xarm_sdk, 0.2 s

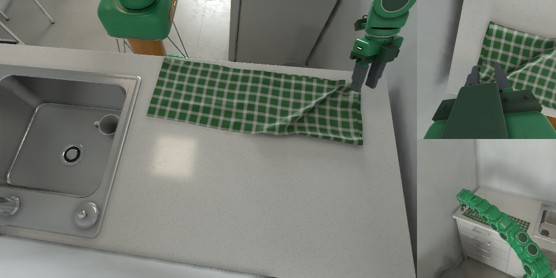R 837 -438 997, 14 -47 -87, -92 -38 6, 36. Camera 491 -854 1564, -9 34 -93, 99 13 -5
arm.set_servo_cartesian([837.0, -437.8, 996.5, 176.1, -29.4, -65.7])
arm.set_gripper_position(326)

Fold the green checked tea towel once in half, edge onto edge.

arm.set_servo_cartesian([838.8, -451.5, 992.9, 178.3, -32.4, -75.3])
arm.set_gripper_position(353)
